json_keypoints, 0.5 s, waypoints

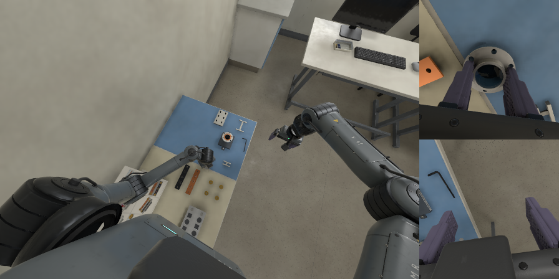R 587 -195 232, 0 0 -100, 0 -100 0, 94. L 334 113 27, 0 0 -100, 86 -50 0, 40. Base. Camera 207 25 933, 29 16 -94, 47 -88 0
{"right": {"points": [586.9, -194.8, 352.5, 586.7, -137.8, 232.5, 586.7, -251.8, 232.5]}, "left": {"points": [333.7, 112.4, 147.5, 359.9, 97.7, 27.4, 307.6, 128.1, 27.5]}, "base": [0.0, 0.0, 0.000]}

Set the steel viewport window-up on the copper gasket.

{"left": {"points": [353.9, 108.3, 187.0, 377.0, 95.8, 66.9, 330.9, 121.6, 67.0]}, "base": [-0.2, 0.0, 0.000]}
